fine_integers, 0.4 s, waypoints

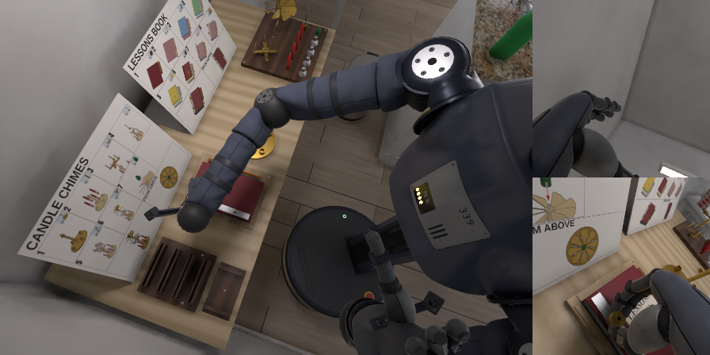R 555 -220 54, 1 1 -100, -13 -99 -1, 14, tips 15 33 124, 24 61 125, 6 62 124, -10 41 57, -22 41 51. L 319 83 620, 16 -70 70, -3 -71 -70, 96, tips 15 12 123, 21 -106 124, 4 -106 125, -13 -107 122, -28 -104 102. Camera 462 65 898, -12 -35 -93, -98 20 6
55544,-22003,5421,-31290,2071,-102,1387,1456,3290,12382,2417,6130,12464,634,6225,12437,-958,4139,5698,-2163,4114,5130,31933,8278,61975,-2566,11784,-28655,9600,1505,1197,12309,2111,-10564,12424,397,-10618,12530,-1255,-10691,12154,-2814,-10437,10222

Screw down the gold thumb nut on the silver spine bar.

55403,-22063,5422,-29199,11531,-44,52,1505,3396,12384,2416,6055,12476,633,6108,12431,-975,4097,5722,-2135,4130,5078,31902,8184,61983,-2598,11756,-28575,9600,1503,1195,12310,2112,-10562,12425,397,-10616,12531,-1257,-10692,12153,-2815,-10436,10223
